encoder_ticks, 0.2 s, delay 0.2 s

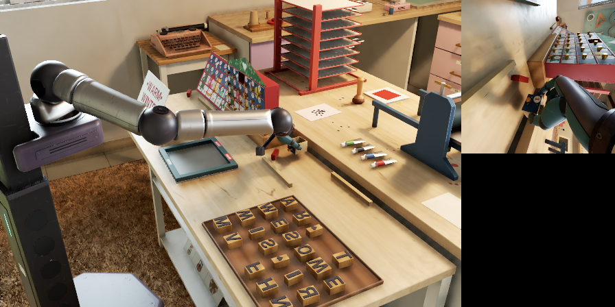R joints 68 102 88 48 -44 55 -134, 668 -361 53, 67 -17 -72, 25 97 0, 25, tips 15 19 124, 15 73 125, 7 44 63, -10 41 57, -21 40 52. Torso joints 737. Base. Camera -396 -1256 788, 58 66 -49, 74 -67 -3
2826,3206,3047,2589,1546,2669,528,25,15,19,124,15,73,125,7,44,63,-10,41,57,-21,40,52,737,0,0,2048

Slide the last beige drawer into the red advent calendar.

2942,3119,3011,2777,1544,2668,663,10,15,31,122,16,61,123,7,44,63,-10,42,57,-21,41,51,730,0,0,2048
